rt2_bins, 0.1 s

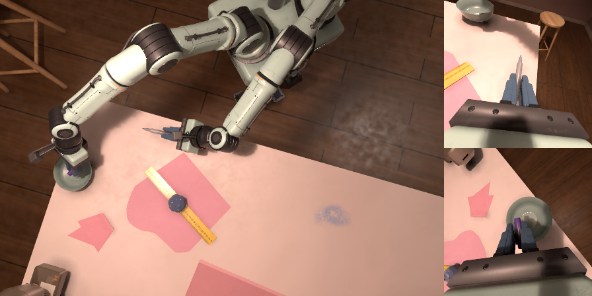R 88 -794 993, 30 -43 -85, -93 -32 -17, 18. L 120 -506 944, -53 -61 -59, -76 65 0, 12. Camera 340 -429 2025, -9 5 -99, 48 88 0

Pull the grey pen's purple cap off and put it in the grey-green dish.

0 127 124 129 128 135 132 233 128 128 125 128 128 128 238
